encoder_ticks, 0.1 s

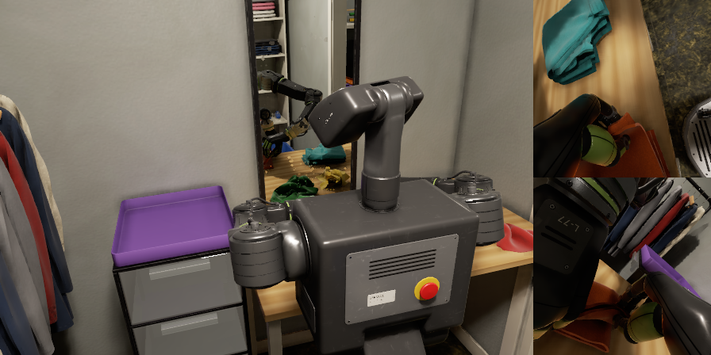R joints 71 41 -86 77 138 -58 -85, 487 -92 871, -4 37 -93, -11 92 37, 3, tips 16 41 123, 21 58 125, 4 59 125, -12 53 122, -27 55 109. L joints 72 -3 -92 87 65 -75 27, 360 -138 831, -16 34 -93, -41 83 37, 2, tips 16 -44 121, 20 -61 125, 4 -60 125, -13 -57 122, -27 -58 110. Torso joints 405. Base. Camera -564 313 1580, 90 -18 -40, -22 -97 -6
2850,2515,1067,2923,3622,1387,1077,3,16,41,123,21,58,125,4,59,125,-12,53,122,-27,55,109,2872,2017,1005,3036,2792,1197,2355,2,16,-44,121,20,-61,125,4,-60,125,-13,-57,122,-27,-58,110,405,0,0,2048

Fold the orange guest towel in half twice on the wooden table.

2850,2515,1067,2922,3622,1387,1077,0,16,51,118,20,49,122,4,54,123,-12,54,122,-27,55,109,2870,2025,1007,3046,2789,1203,2354,0,19,-66,109,20,-43,118,4,-51,121,-13,-56,122,-27,-58,110,405,0,0,2048
